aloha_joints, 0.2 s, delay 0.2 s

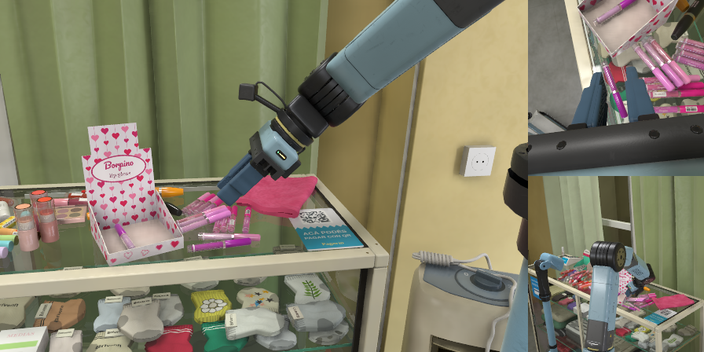R joints -68 16 -1 109 -121 -43 -104, 287 651 1079, -39 57 -72, 78 63 7, 25. Camera -214 253 1324, 79 52 -33, 56 -83 3
[-1.195, 0.288, -0.015, 1.911, -2.119, -0.756, -1.810, 0.27]

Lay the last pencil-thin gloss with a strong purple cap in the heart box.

[-1.149, 0.338, -0.035, 1.836, -2.268, -0.971, -1.842, 0.27]
